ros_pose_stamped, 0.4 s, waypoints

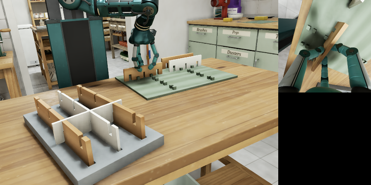R 110 236 56, 0 1 -100, 98 19 0, 24, tips 0 -10 153, 23 13 152, -22 13 153. Base. Camera 976 -11 289, -90 23 -36, 27 96 -6
pose: {position: {x: 0.1102, y: 0.2362, z: 0.0556}, orientation: {x: -0.638, y: -0.770, z: -0.001, w: 0.003}}
gripper: {position: 0.0244}
thumb: {thumb_x: 0.0000, thumb_y: -0.0098, thumb_z: 0.1533}
index: {index_x: 0.0226, index_y: 0.0130, index_z: 0.1523}
middle: {middle_x: -0.0222, middle_y: 0.0128, middle_z: 0.1526}
base: {forward: 0.0000, left: 0.0000, turn_left: 0.000}

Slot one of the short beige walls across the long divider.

pose: {position: {x: 0.1113, y: 0.2355, z: 0.0616}, orientation: {x: -0.638, y: -0.770, z: -0.002, w: 0.003}}
gripper: {position: 0.0094}
thumb: {thumb_x: 0.0000, thumb_y: -0.0034, thumb_z: 0.1505}
index: {index_x: 0.0214, index_y: 0.0119, index_z: 0.1517}
middle: {middle_x: -0.0195, middle_y: 0.0110, middle_z: 0.1517}
base: {forward: -0.0001, left: 0.0000, turn_left: 0.000}
